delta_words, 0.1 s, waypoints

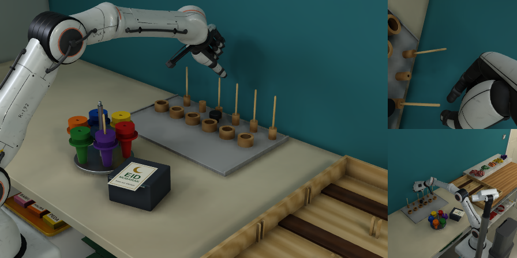R 82 604 1648, 58 76 28, -34 -8 93, 6, tips 21 46 177, 22 86 178, 9 62 105, -14 57 94, -30 56 84. Base. Camera 779, 0 44 90, 100 0 0

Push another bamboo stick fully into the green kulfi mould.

R left 2 down 30 close 1t500499500i499501500m500499500r500500500l500500500 B500500500
